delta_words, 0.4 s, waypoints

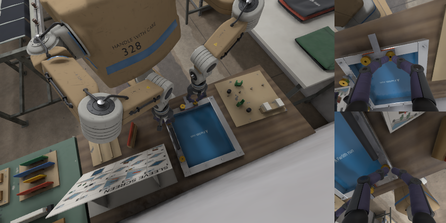R -63 736 280, 0 100 0, -99 0 17, 5, tips 0 -11 146, 0 10 146. L 93 758 403, 0 100 0, 99 0 16, 5, tips 0 11 146, 0 -10 147. Base. Camera 836, -6 91 41, 100 7 0

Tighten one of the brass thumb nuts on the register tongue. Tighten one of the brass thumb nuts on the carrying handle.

R right 16 down 14 away 11 ccw 9 open 1i500500500 L right 0 open 1t500500500i500499500 B500500500
